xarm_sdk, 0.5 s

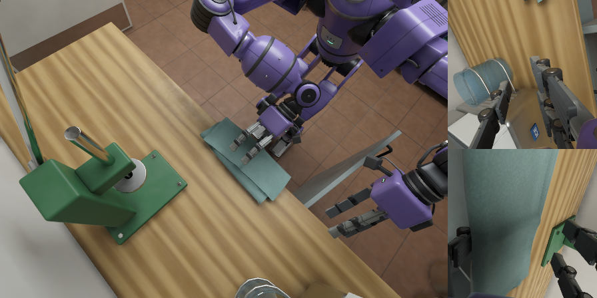R 599 82 931, 79 -6 -62, 61 -5 79, 104. L 625 377 1081, 58 -8 -81, -80 12 -58, 36. Camera 855 180 1605, -29 -21 -93, -71 70 7
right.set_servo_cartesian([599.0, 82.0, 931.1, 128.0, -0.1, 85.6])
right.set_gripper_position(692)
left.set_servo_cartesian([625.0, 376.6, 1080.6, -144.2, 0.1, -98.1])
left.set_gripper_position(239)

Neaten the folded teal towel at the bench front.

right.set_servo_cartesian([600.2, 81.8, 949.9, 128.0, -0.1, 85.5])
left.set_servo_cartesian([625.0, 376.5, 1080.5, -144.2, 0.1, -98.1])
